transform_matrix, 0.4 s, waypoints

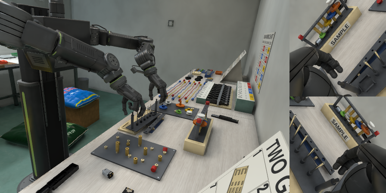R 519 -98 82, 0 -1 -100, 95 30 0, 39, tips 13 14 105, 20 66 105, 5 65 105, -8 34 55, -18 33 50. L 539 91 84, 0 0 -100, -98 22 0, 38, tips 13 -15 104, 20 -66 105, 5 -65 105, -8 -33 55, -18 -33 49. Base. Camera 829 -677 377, -39 86 -33, 90 43 6
right matrix: -0.298 0.955 0.002 0.519 0.955 0.298 -0.005 -0.098 -0.005 0.000 -1.000 0.082; gripper: 0.039; thumb: 0.013 0.014 0.105; index: 0.020 0.066 0.105; middle: 0.005 0.065 0.105; ring: -0.008 0.034 0.055; little: -0.018 0.033 0.050
left matrix: -0.218 -0.976 -0.004 0.539 -0.976 0.218 0.001 0.091 0.000 0.004 -1.000 0.084; gripper: 0.038; thumb: 0.013 -0.015 0.104; index: 0.020 -0.066 0.105; middle: 0.005 -0.065 0.105; ring: -0.008 -0.033 0.055; little: -0.018 -0.033 0.049
base: 0.000 0.000 0.000

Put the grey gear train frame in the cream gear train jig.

right matrix: -0.298 0.955 0.003 0.519 0.955 0.298 -0.005 -0.098 -0.005 0.001 -1.000 0.070; gripper: 0.029; thumb: 0.013 0.019 0.104; index: 0.020 0.061 0.105; middle: 0.005 0.061 0.105; little: -0.018 0.033 0.049
left matrix: -0.218 -0.976 -0.002 0.539 -0.976 0.218 0.001 0.091 0.000 0.002 -1.000 0.071; gripper: 0.027; thumb: 0.013 -0.020 0.104; index: 0.020 -0.060 0.105; middle: 0.005 -0.060 0.105; ring: -0.008 -0.033 0.056; little: -0.017 -0.033 0.050
